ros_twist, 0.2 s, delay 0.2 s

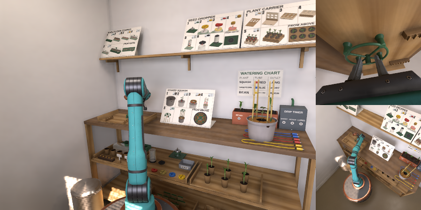R 666 433 50, 1 62 -79, -100 1 0, 35. Base. Camera -769 -604 501, 86 46 -22, 47 -88 -5

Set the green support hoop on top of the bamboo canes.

twist: {linear: {x: 0.002, y: 0.001, z: -0.004}, angular: {x: 0.00, y: 0.00, z: 0.00}}
gripper: {position: 0.000}
cmd_vel: {linear: {x: 0.000, y: 0.000}, angular: {z: 0.00}}
